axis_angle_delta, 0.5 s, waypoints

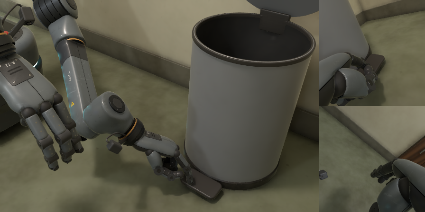R 602 -71 277, 0 0 -100, 100 0 0, 96, tips 17 -13 122, 29 106 123, 6 107 125, -18 107 121. L 688 144 28, 27 -12 -96, -64 -76 -9, 0, tips 36 -77 94, 28 -100 124, 6 -40 64, -13 -38 59. Camera 989 -277 630, -49 64 -59, 79 61 1

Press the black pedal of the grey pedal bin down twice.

right position: 0.0 0.0 0.0; rotation: -0.61 -0.62 0.49 0.1
left position: -2.0 -0.3 5.8; rotation: -0.50 0.87 0.01 0.5; thumb: 0.0 0.0 0.0; index: 0.1 -0.9 -0.3; middle: 0.0 0.0 0.1; ring: 0.0 0.0 0.0
